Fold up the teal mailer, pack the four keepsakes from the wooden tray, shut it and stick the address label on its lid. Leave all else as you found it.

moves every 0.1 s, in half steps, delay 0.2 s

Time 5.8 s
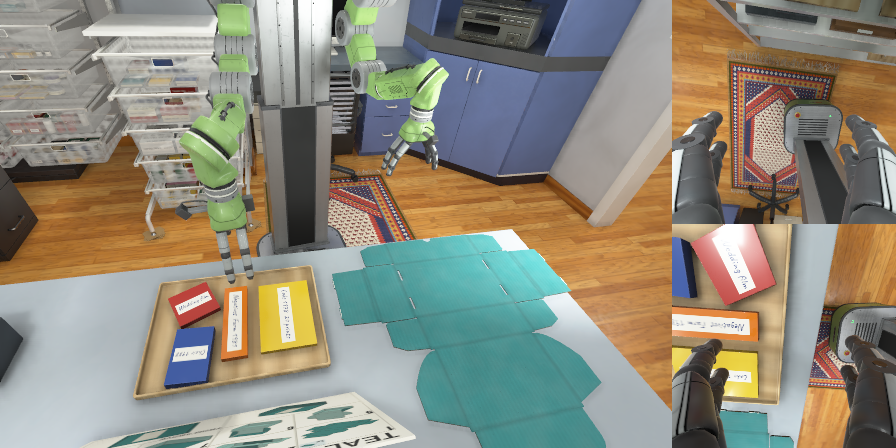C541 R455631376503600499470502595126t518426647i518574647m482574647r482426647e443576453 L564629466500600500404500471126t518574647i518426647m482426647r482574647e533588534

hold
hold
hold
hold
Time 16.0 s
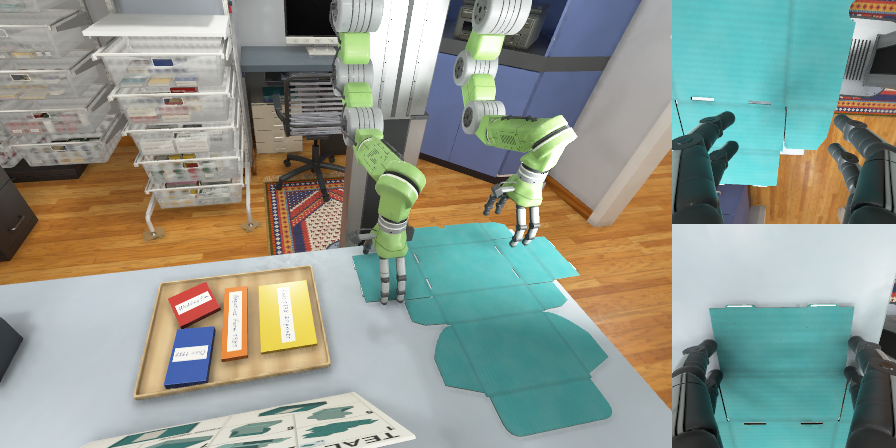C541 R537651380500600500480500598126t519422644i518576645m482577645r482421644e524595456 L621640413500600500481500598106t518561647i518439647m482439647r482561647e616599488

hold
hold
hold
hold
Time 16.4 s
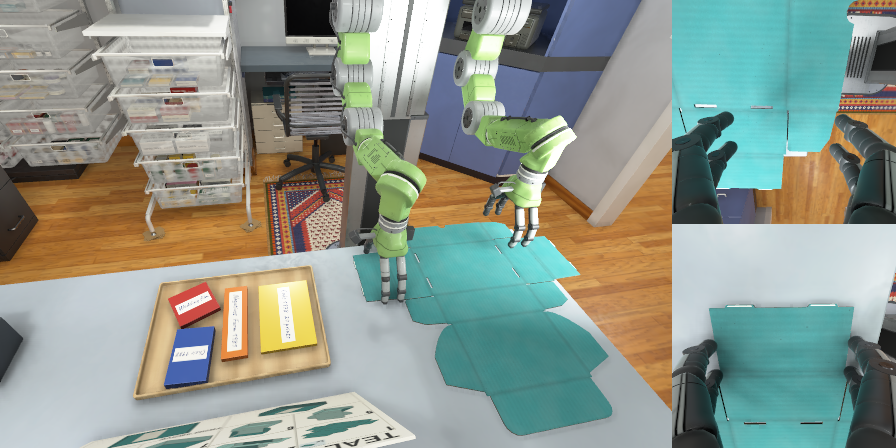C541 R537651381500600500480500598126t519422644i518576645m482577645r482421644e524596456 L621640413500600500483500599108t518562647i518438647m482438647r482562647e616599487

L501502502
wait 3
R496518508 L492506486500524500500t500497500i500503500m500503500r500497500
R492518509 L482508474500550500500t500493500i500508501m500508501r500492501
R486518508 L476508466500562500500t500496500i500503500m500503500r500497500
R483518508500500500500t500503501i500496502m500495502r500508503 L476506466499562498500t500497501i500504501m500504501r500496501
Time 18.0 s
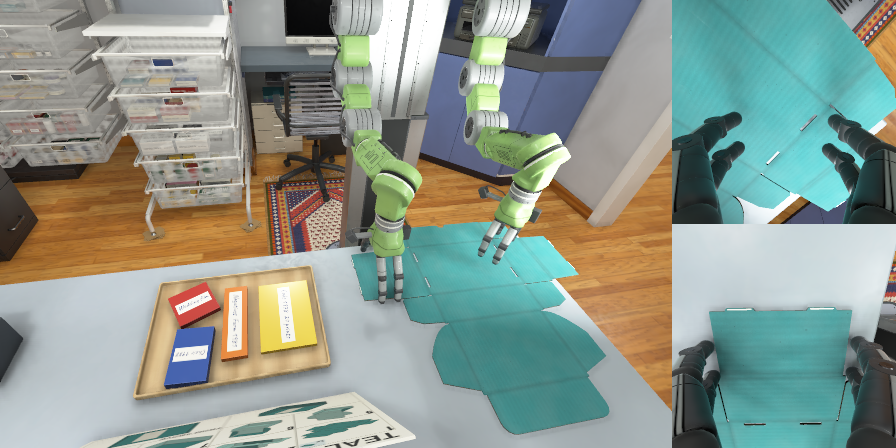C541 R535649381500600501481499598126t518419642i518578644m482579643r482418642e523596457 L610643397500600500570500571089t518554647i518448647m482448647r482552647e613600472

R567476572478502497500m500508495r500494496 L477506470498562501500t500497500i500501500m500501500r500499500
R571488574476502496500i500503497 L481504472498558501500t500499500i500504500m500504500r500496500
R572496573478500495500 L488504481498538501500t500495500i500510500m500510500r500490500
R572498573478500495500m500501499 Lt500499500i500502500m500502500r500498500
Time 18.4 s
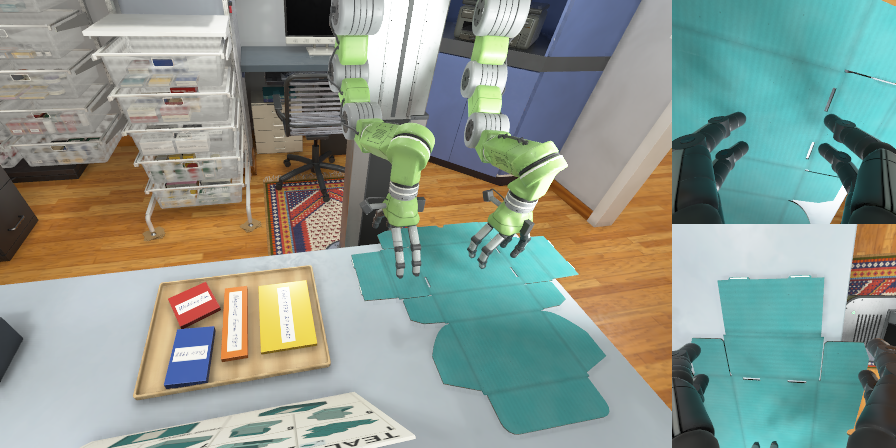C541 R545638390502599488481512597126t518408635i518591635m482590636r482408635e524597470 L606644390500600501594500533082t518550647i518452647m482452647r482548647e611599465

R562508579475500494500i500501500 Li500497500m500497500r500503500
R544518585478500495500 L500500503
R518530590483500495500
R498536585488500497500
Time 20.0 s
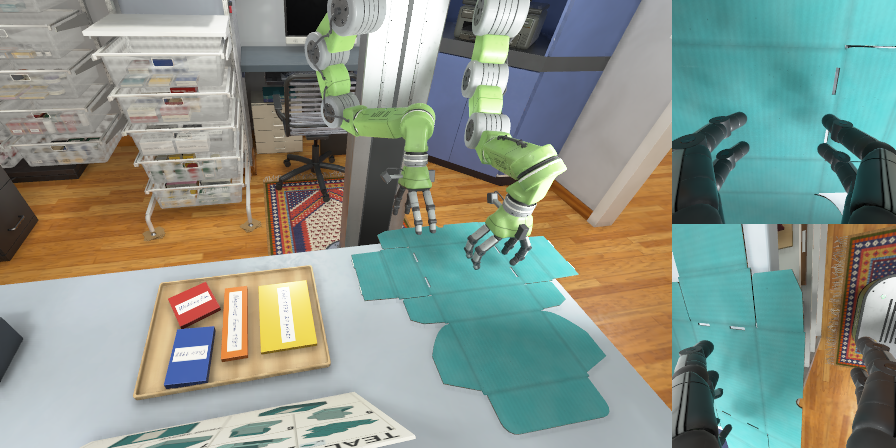C541 R561643420506592462483539591126t518421644i518581643m482581643r482419643e511604503 L604644388500600500599500517080t518548647i518452647m482452647r482548647e610598463

hold
L500506503
L502528503
L505550506
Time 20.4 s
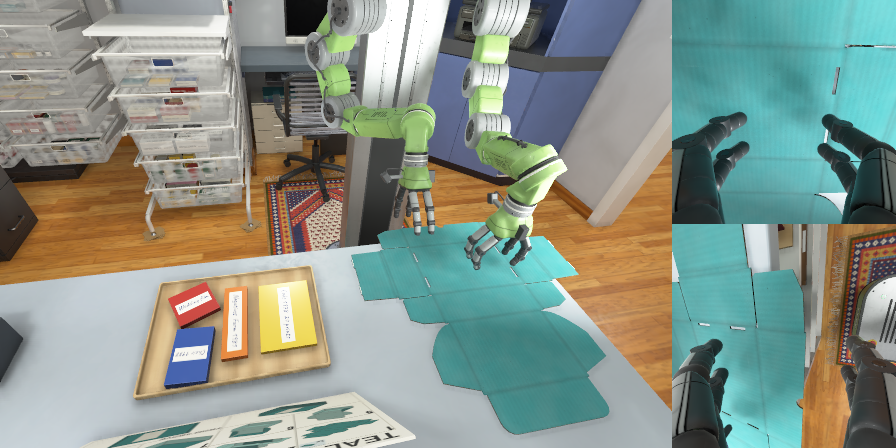C541 R561643420506592462483538591126t518426646i518575647m482574647r482426647e511604503 L604644388500600500599500517080t518548647i518452647m482452647r482548647e610598463

L505556506
L502548503
L502546506
L504542505
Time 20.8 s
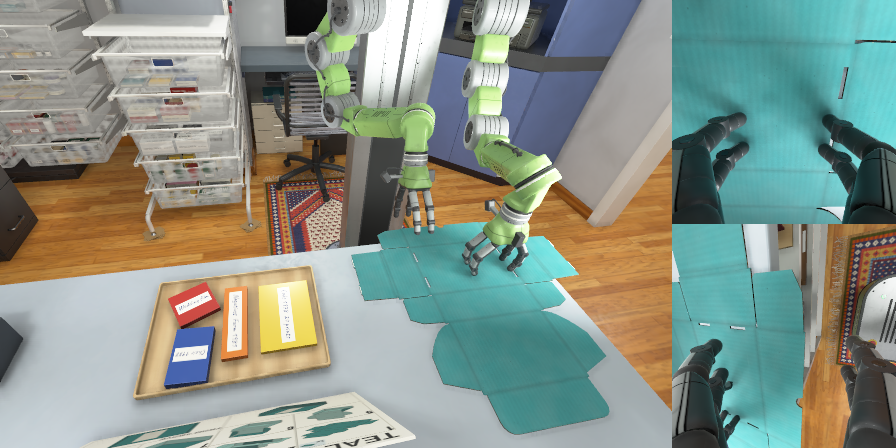C541 R561643420506592462483539591126t518426646i518574647m482574647r482426647e511604503 L604650388499600499599501517080t518548647i518452646m482452646r482548646e611600464

hold
Lt500499500
Li500500502
Lr500499502
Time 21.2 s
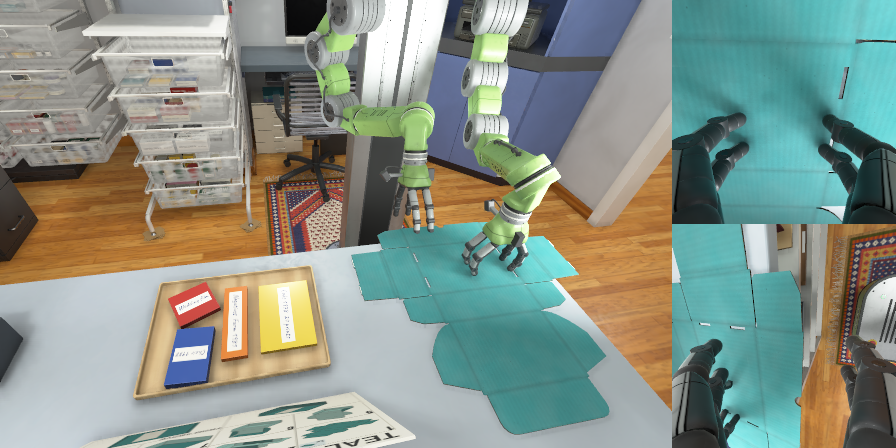C541 R561643421506592462483539591126t518426646i518574647m482574647r482426647e511604503 L604650388500600499599501517080t518548646i518452646m482452646r482548646e611600464

Rt500503500i500497500m500497500r500503500 Lm500500501
R502512496t500505500i500495500m500495500r500505500
R502516496t500507500i500493500m500493500r500507500 L501542504
R502518496t500504500i500494500r500504500 Lr500500502
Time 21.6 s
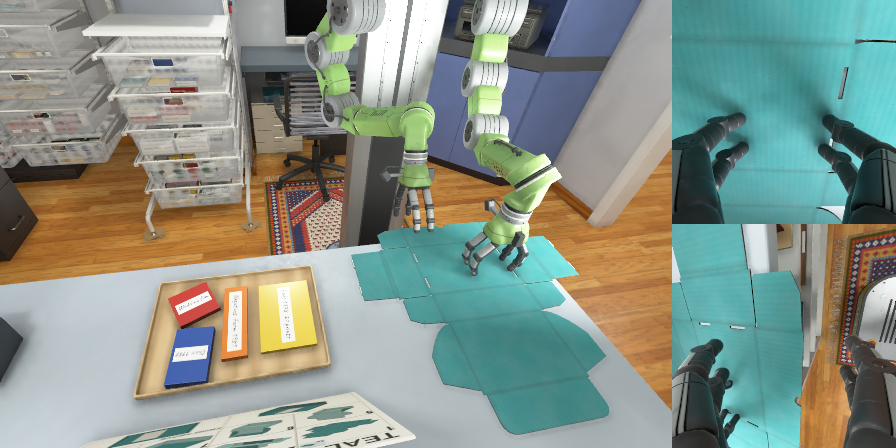C541 R561642421506592462483539591126t518428646i518572647m482572647r482428647e511604503 L604650388499600499599501517080t518548646i518452646m482452646r482548646e611600464

R503516495t500505500i500494500m500494500r500506500 L501540504t500499501
R503516495t500509500i500491500m500490500r500510500 Li500500502
R502518496t500509500i500489500m500489500r500511500
R502520496t500508500i500489500m500489500r500510500
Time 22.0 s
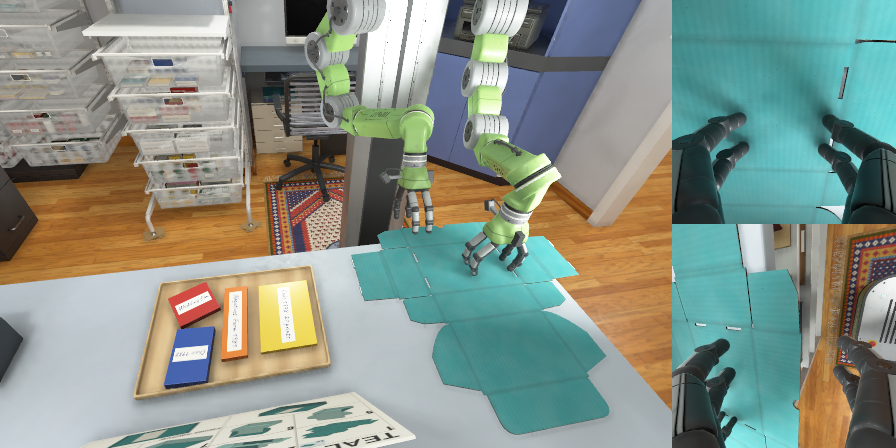C541 R561644421506592462483539591113t518435647i518564647m482564647r482436647e511605503 L604650388500600498599501517080t518548647i518452646m482452647r482548646e611600464

R502518496t500506500i500489500m500490500r500511500 Lt500499500i500500502
R502518496t500506500i500489500m500490500r500511500
R502518496t500506500i500490497m500494500r500510497
R502518496t500507500i500490493m500492496r500510493
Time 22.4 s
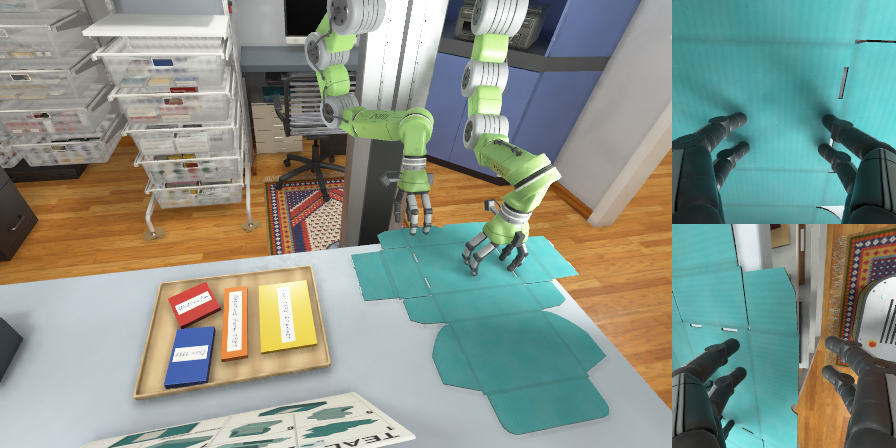C541 R561647421506592462483539591088t518446647i518550647m482550647r482449647e511605504 L604650388499600499599501517080t518548647i518452647m482452647r482548646e611600464

R501516494499500498500t500508499i500495495m500493495r500505495
R502518496t500509495i500496493m500490488r500505493
R502522496t500509492i500496493r500504493 Lm500499500
R503530495t500509489i500496493r500504493
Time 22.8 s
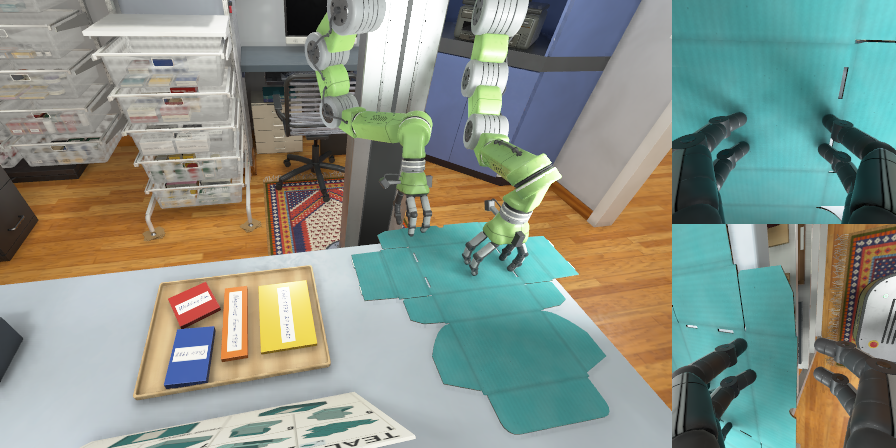C541 R561648421507592461483540590068t518455646i518539641m482540643r482460641e510605504 L604650388499600499599501517080t518548647i518452647m482452647r482548646e611600464

R504538492t500510488i500495493m500496494r500504493 Lt500499500
R504534482t500503496i500495495m500496496r500505495 Lt500499499
R507524469t500499499
R508512461t500499500
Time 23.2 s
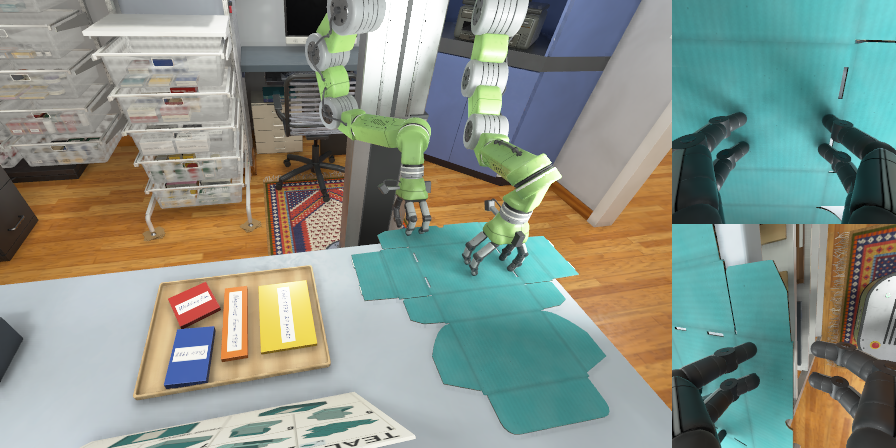C541 R561654421507592461484539590049t518468633i518533632m482532632r482467632e510606505 L604650388499600499599501517080t518548647i518452647m482452647r482548646e611600464

R508504461t500502497 Lr500499502
R508488465t500503498 Lt500501501
R508474468503500500500t500501502i500496499m500496499r500504499
R509460470508500501500t500502501i500494498m500493498r500506498
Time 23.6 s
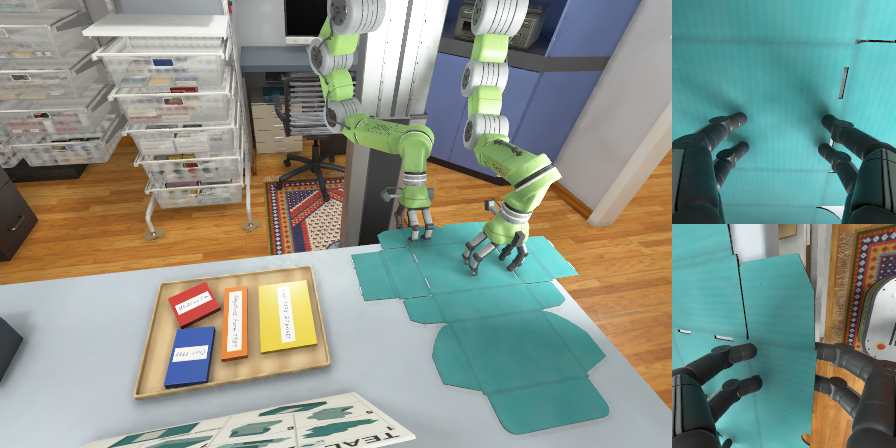C541 R562654414507592461483539590047t518468631i518531631m482531631r482469631e513607501 L604650388499600499599501517079t518547646i518452647m482452647r482548647e611600464

R510454467515500503500i500492498m500492498r500506499 L504540505i500499502
R512454457518500504500t500500499i500499500m500499500r500497501 Li500499501
R514462450518500504500t500500498m500501500 L502540506
R514474446512500503500i500501500 Lr500499501
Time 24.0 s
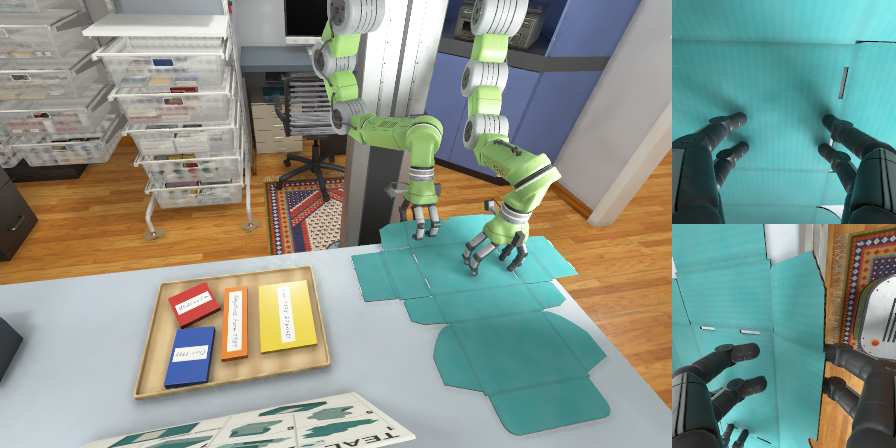C541 R563645409506594467483533593044t518470632i518529630m482529631r482475629e518605494 L604649388499600498598501518080t518548647i518452647m482452647r482548647e611600464

R513484442m500499499
R511496440m500497499
R514508440i500496499 Lm500501499
R513522442m500495498
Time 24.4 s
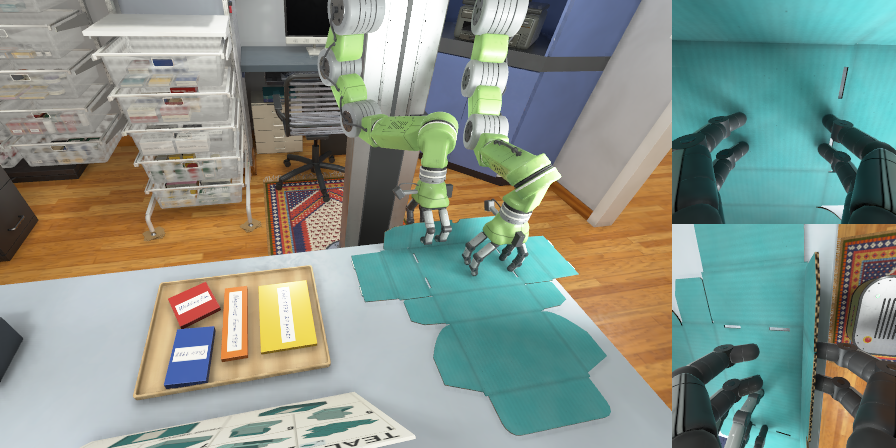C541 R565640401505596474482526595048t518470631i518534631m482534631r482470631e525601481 L604650388500600499598501518080t518548647i518452647m482452647r482548647e611600464

R511528446i500495498 Lt500500499
R506524462m500494498
R503514485i500494499
R497500515
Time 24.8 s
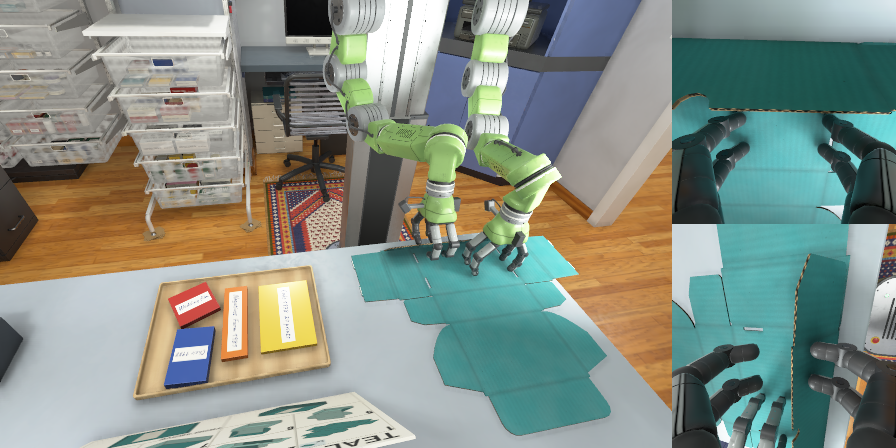C541 R567642389505597475482526595047t518470631i518532630m482532630r482470631e529600472 L604650388500600499598501518080t518548647i518451646m482453646r482548647e611600464

R492488539m500496500 Lr500500501
R488490555
R487498561m500499501
R484510561503500500500m500500501
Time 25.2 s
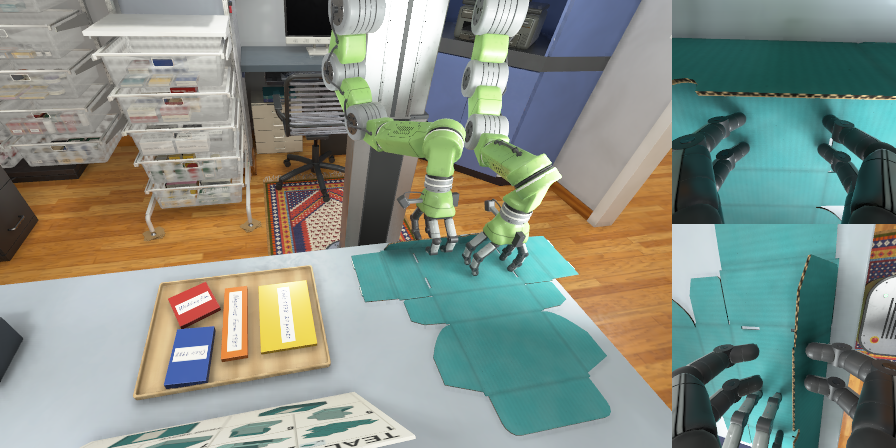C541 R566639394505596474482527595043t518469631i518528630m482528629r482470631e528600474 L604650388500600499598501518081t518548646i518451646m482453646r482548646e611600464

R480520552i500502501m500501501 Li500500501
R461530525506500501500i500503501m500502501 Lm500499501
R442536497508500501500m500502500
R431538483510500503500m500502500 Li500501502
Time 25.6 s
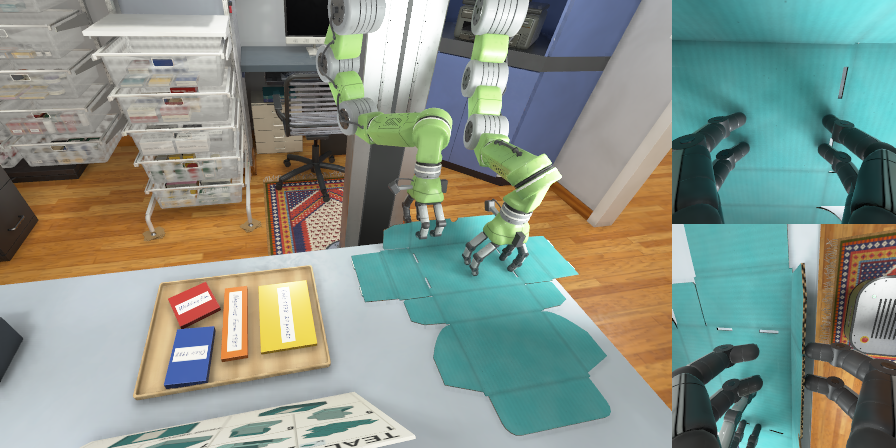C541 R562640406505596474482526595043t518469631i518528630m482528630r482470631e523601485 L604650388499600499598501518080t518548646i518452646m482453646r482548646e611600464

R428538483510500503500 Lr500500502
R426538484510500503500
R431536483507500502500
R457524488504500502500
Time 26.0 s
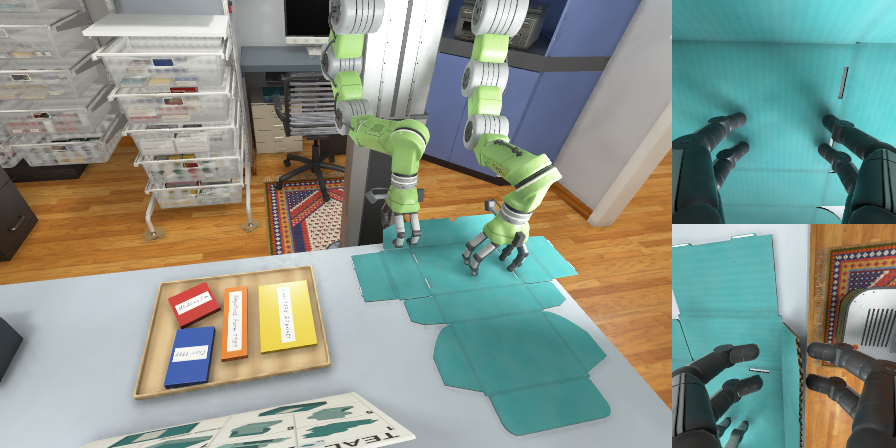C541 R547646404504598480482520596044t518469631i518530631m482530631r482470631e520603486 L604650388499600499598501518080t518548646i518452647m482452647r482548646e611600464

R487514493
hold
R503508498
Li500500501
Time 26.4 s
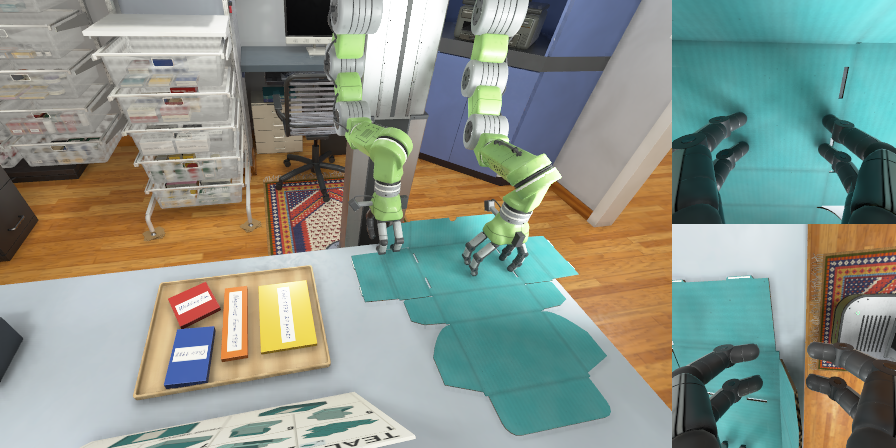C541 R539649402504598483482517597044t518469631i518530631m482530631r482470631e519603486 L604650388499600499598501518080t518548646i518452647m482452647r482549647e611600464

hold
R502510496 Lr500499501
R502512493
R504514492
hold
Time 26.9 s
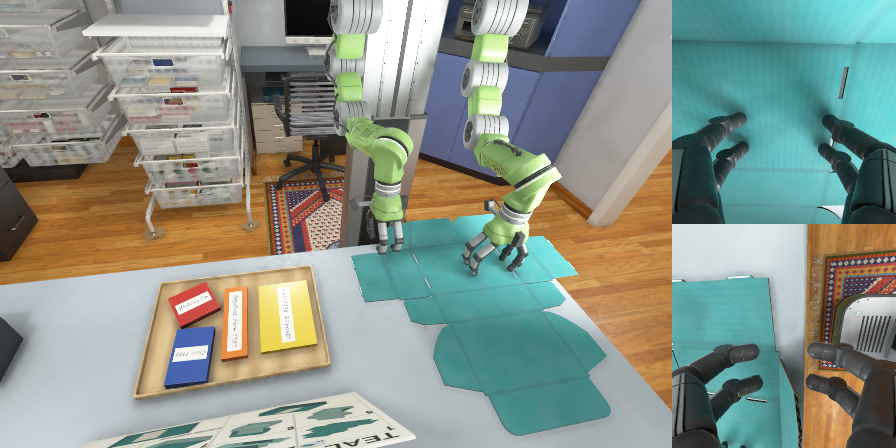C541 R539650402504598483482517597044t518469631i518530631m482530631r482470631e519604486 L604650388500600499598501518080t518548646i518452646m482452647r482548647e611600464

Lm500501499
hold
Lr500499502
R504506489
R511502471 Lm500499501
R515498455
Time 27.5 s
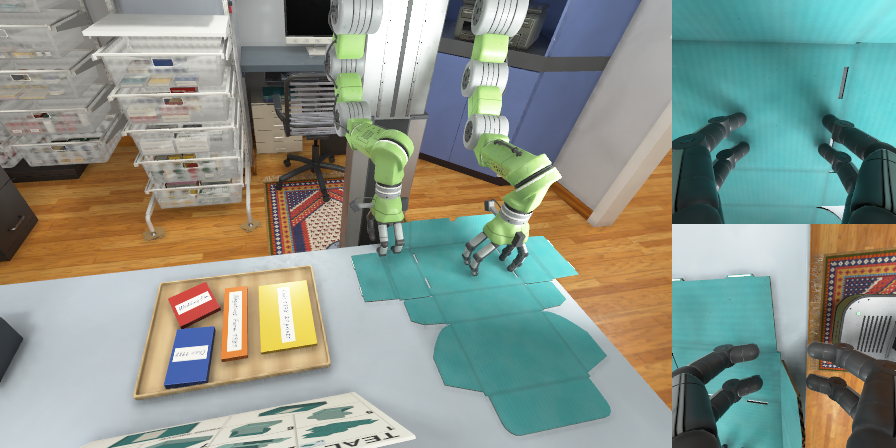C541 R540650402504598483482517597044t518469631i518530631m482530631r482470631e520604485 L604650388499600499598501517080t518548646i518452646m482453646r482548646e611600464

R515494448
R516492446501500502500
R523492449504500502500
R533494451507500502500
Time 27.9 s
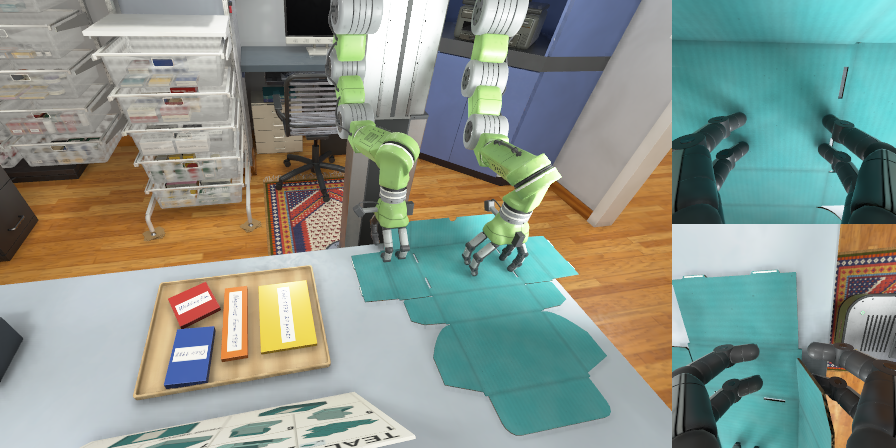C541 R542648395503599483482517597044t518469631i518530631m482531631r482470631e521602478 L604650388500600499598501517080t518548646i518452646m482452647r482548647e611600464

R541494458508500501500 Lm500501500
R547492466510500503500
R550492476512500503500m500497499 Lr500498501
R552494485515500503500 Lm500501499
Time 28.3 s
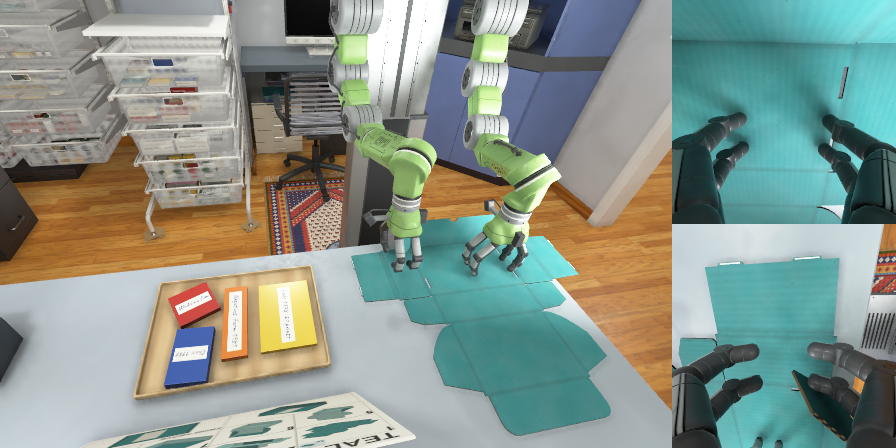C541 R546646386502599487482513597044t518469631i518530631m482532631r482470631e525598466 L604650388500600498598501517080t518548646i518452646m482452647r482548647e611600464

R553502496517500502500
R552508508518500504500
R546516520517500502500m500499500
R541518526514500502500 Lm500499501
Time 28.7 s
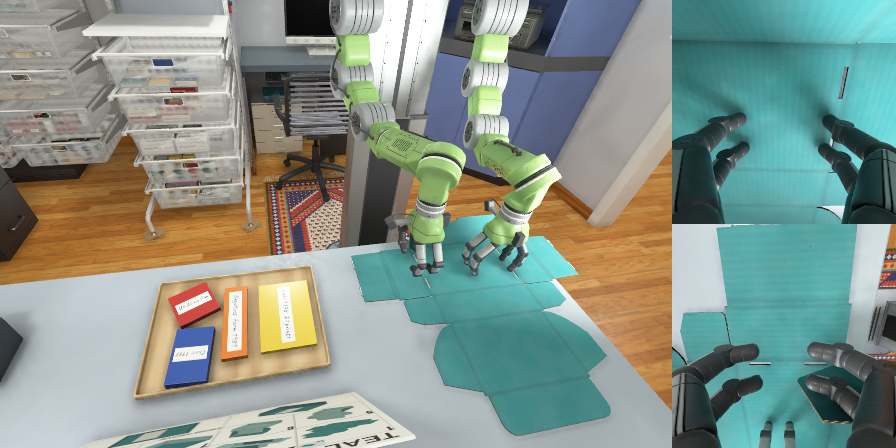C541 R556643383500600496481504598045t518469631i518530631m482530630r482470631e531592456 L604650388500600499598501517080t518548646i518452646m482453646r482548646e611600464

R531522529511500501500
R522522528508502501500m500501501 Li500501502
R514522524
R503514513 Lr500499502
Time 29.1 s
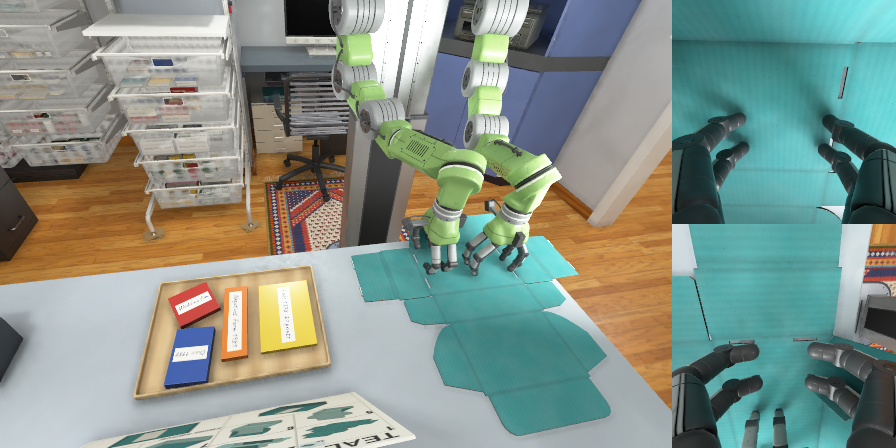C541 R566645388498600508481492598045t518469631i518530631m482529630r482470631e536589453 L604650388499600499598501517081t518548646i518451646m482452647r482548646e611600464

R486496486493500498500m500501500
R470480462486500498500
R457478455486500498500m500501500
R449482458490500497500m500501500 Lr500499502
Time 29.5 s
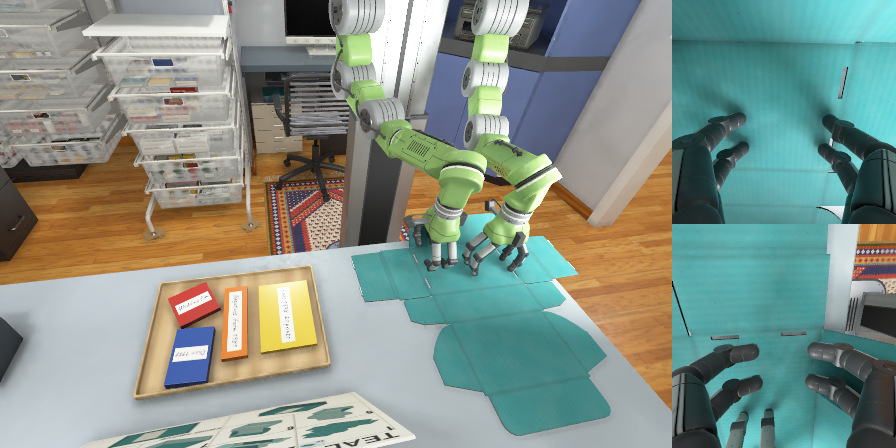C541 R566646391499600508482492598045t518469631i518530631m482529631r482470631e535590455 L604650388499600499598501517081t518548646i518451647m482452647r482548646e611600464

R444484470494500499500
R443482479497506500500
R447484478502522496500
R454490470505542493500
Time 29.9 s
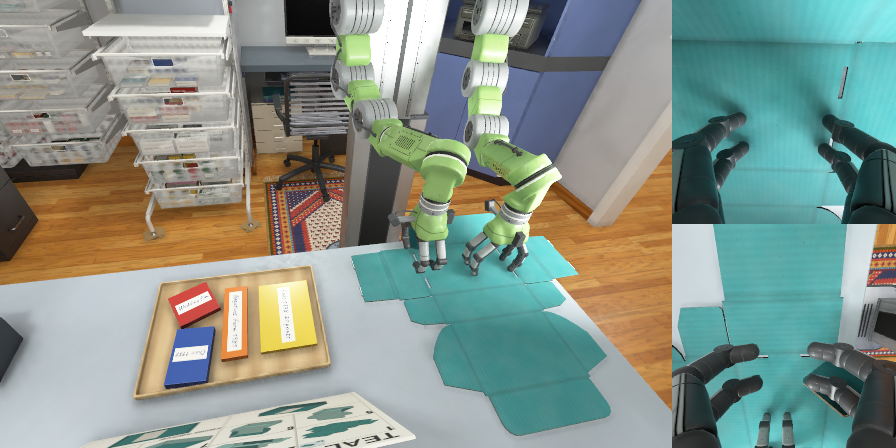C541 R557641384500600500482500598045t518469631i518530631m482530631r482470631e531590455 L604650388499600499598501517080t518548646i518452647m482452647r482548647e611600464

R463496463505558491500
R469504458507568489500
R477508452507570489500
R488512449510570490500
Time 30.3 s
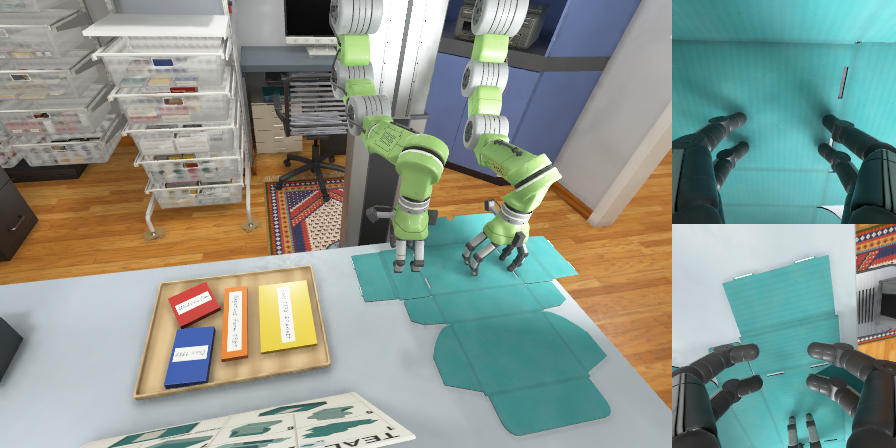C541 R546636378505600501508498600045t518469631i518530631m482531631r482470631e527586451 L604650388500600499598501517080t518548646i518452647m482452647r482548647e611600464

R502516448511570489500
R516520449511570489500 Li500501501
R527524453513568490500
R529526457515568490500
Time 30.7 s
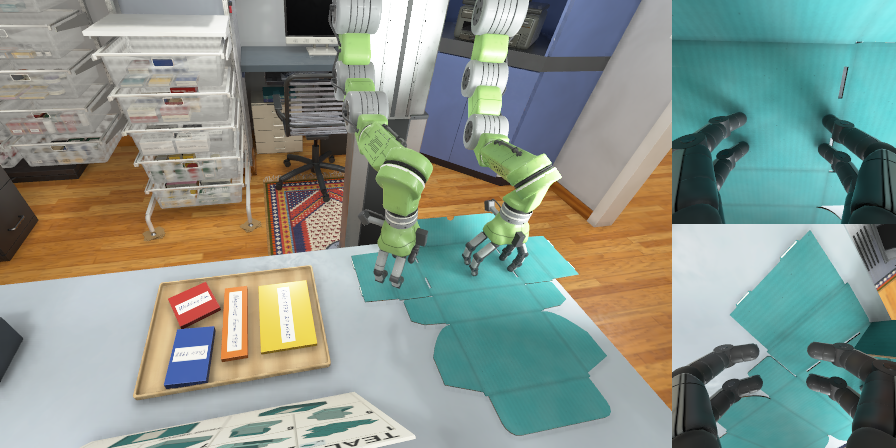C541 R543637370513599503549491586045t518469631i518530631m482531631r482470631e524580442 L604650388500600499598501517080t518548646i518452647m482452647r482548647e611600464

R531528458515568490500
R529534459515566490500
R524554463514552492500e503496459 Le501508507
R519562470509536495500 Lr500498501
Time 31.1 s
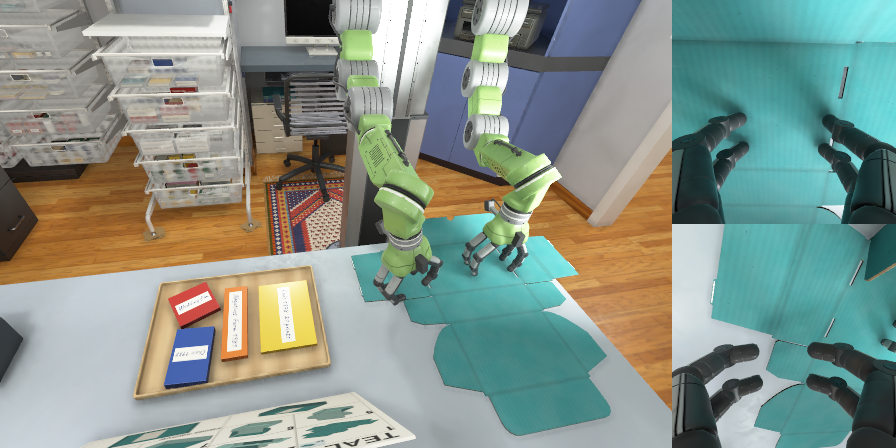C541 R548640359524597505586477546045t518469631i518530631m482531631r482470631e525574432 L604650387500600499598501517080t518548646i518452646m482452647r482548647e611600464

R512546483504518499500e504512482 Lm500500499e501506507
R507522492500506500500
R503510498 L503538508
hold
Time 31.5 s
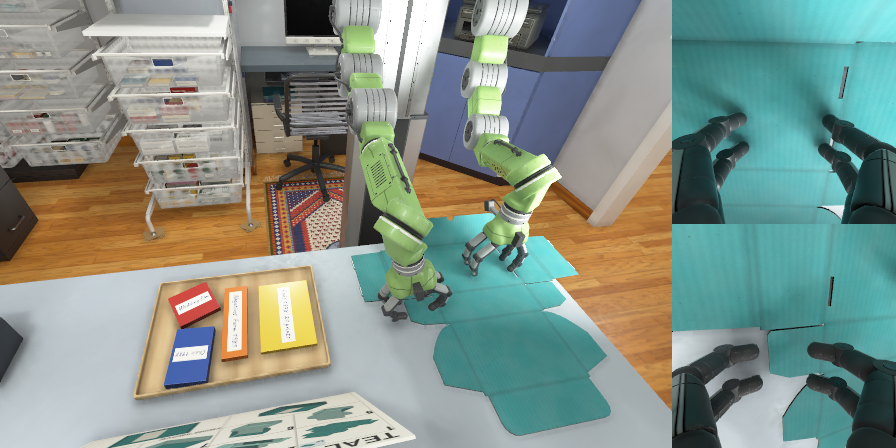C541 R552649354529596506594471518045t518469631i518530631m482531631r482470631e525573425 L604650387500600499598501517080t518548646i518452646m482452647r482549646e611600464

Lm500500501
R503512500
R505516503 Lr500498502
R507520505
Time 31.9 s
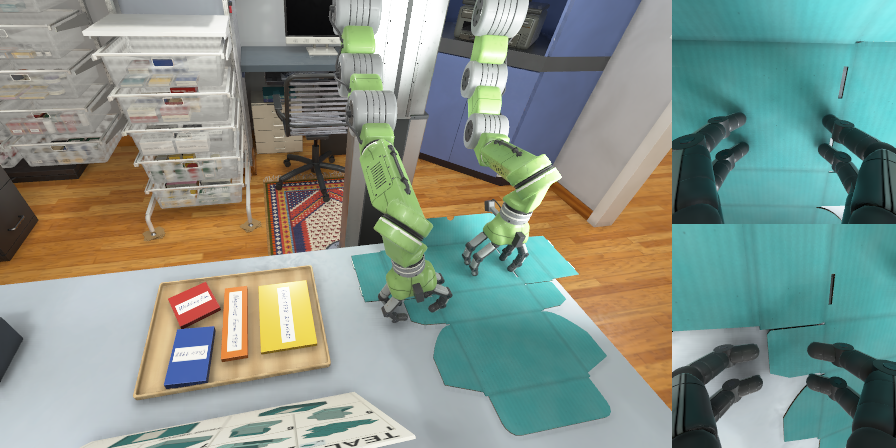C541 R552649354529596505594471518045t518469631i518530631m482531631r482470631e525574425 L604650387500600499598501517080t518548646i518452646m482452646r482548646e611600464

R508522504
R511518501 Li500502502
R516514500
R520514502
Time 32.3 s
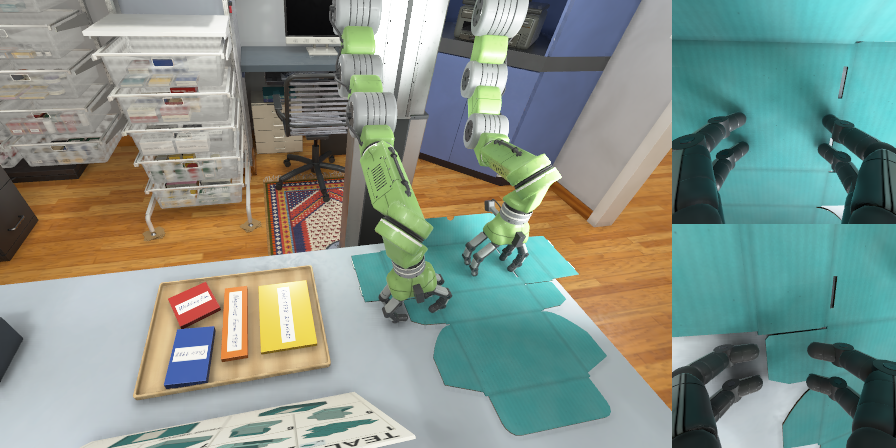C541 R553651355529596505594471518045t518469631i518530631m482531631r482470631e526576426 L604650388500600499598501517080t518548646i518452646m482452647r482548646e611600464

R521514504
R518508504
R514502504
R511498504i500497499m500497499r500505499
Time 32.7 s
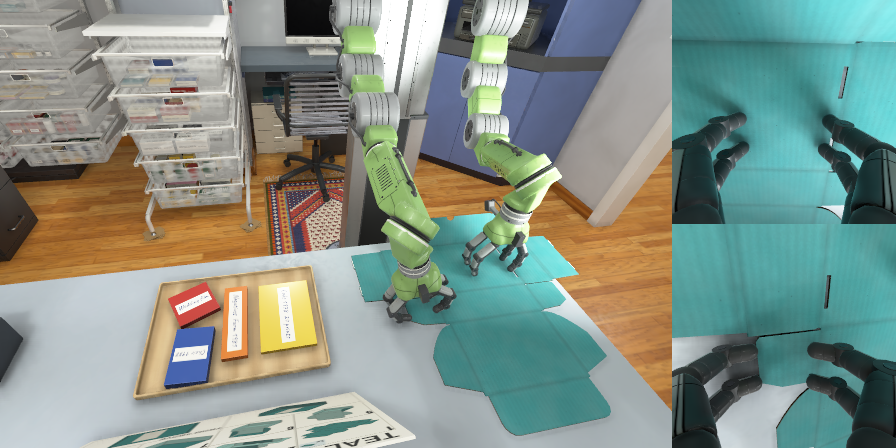C541 R555652355528596505594472518046t518468631i518530631m482531631r482468631e527575426 L604650387499600499598501517080t518548646i518452647m482452647r482548647e611600464

R511494501t500506499i500494498m500494498r500508497 Lr500497501
R514488502 L503538508m500500499
R517482502 L503536508r500496501
R520480502 Li500500501
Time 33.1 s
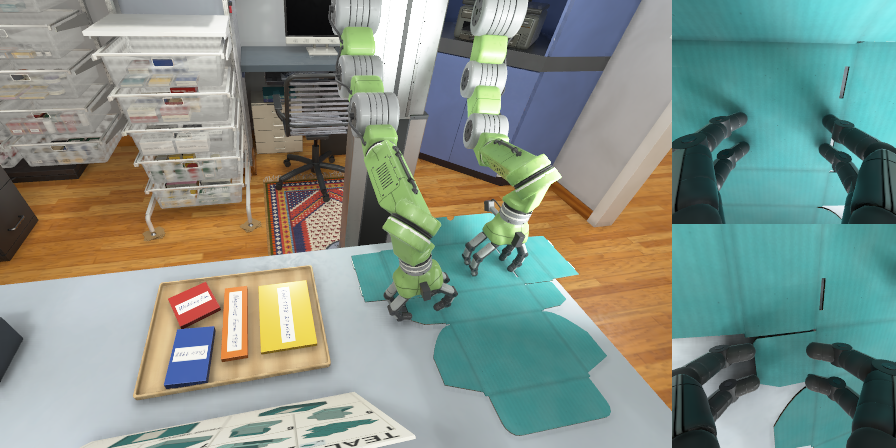C541 R555650355528596505594471518046t518466631i518528630m482528630r482466631e527576427 L604650387499600499598501517079t518548646i518453647m482452647r482549647e611600464

R524478504t500505499i500501500m500501500r500506498 Lm500499500
R528478506t500504500i500502501m500502501r500505499 Lr500495501
R532480505t500503500i500503501m500503501r500504500 Li500499502r500495502
R535484506r500503500 Lr500495502
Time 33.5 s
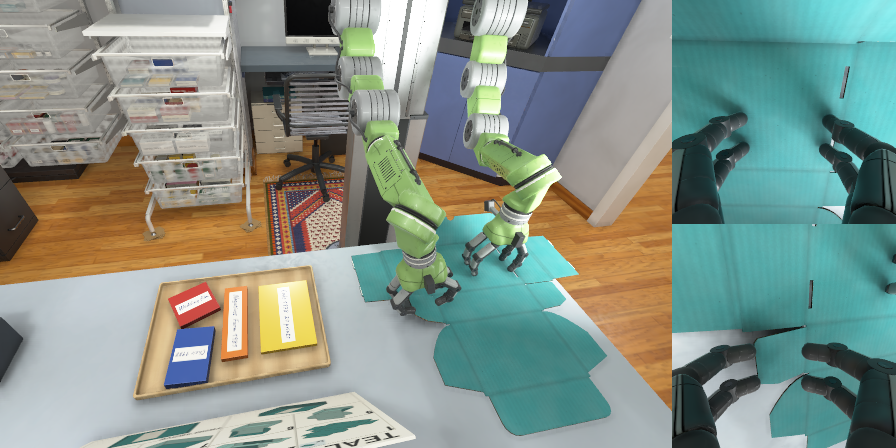C541 R557645356528596505594472518042t518466631i518525629m482525629r482467630e528574428 L604650387499600499598501517079t518548646i518453646m482452646r482549646e611600464

R536488507
R518494504
R490500500t500504500m500499500r500505500 Lr500495501
R469518496i500499500r500505500
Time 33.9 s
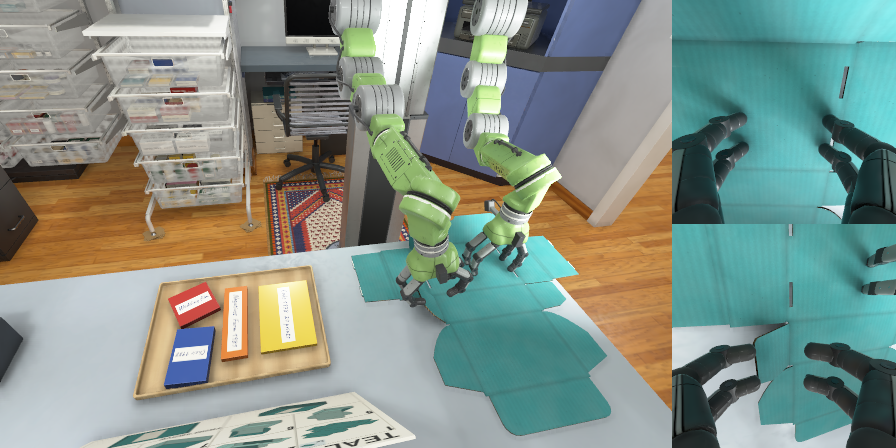C541 R561638356528596504594472518044t518467630i518527630m482528630r482468630e530572429 L604650387499600499598501517080t518548646i518452647m482452646r482549647e611600464

R467534493t500503500
R474552493t500499500i500503501m500503501r500498501 Li500502501
R482556494t500499500
R489550493 Li500502501r500497502
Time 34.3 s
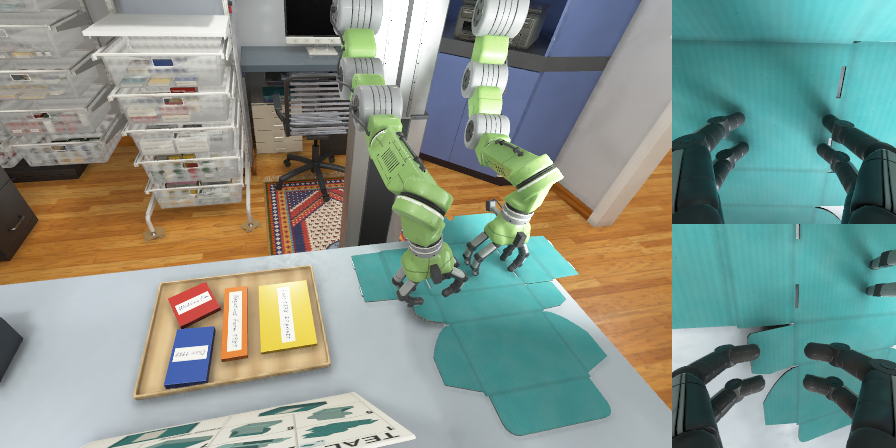C541 R557640356529596505594471518040t518471630i518527630m482527630r482473630e528573428 L605650388499600499598501517082t518548646i518450647m482452646r482547646e611600464

R498546497 Li500502501r500497502
R511538501m500501500
R525520503 Li500502501
R537502504
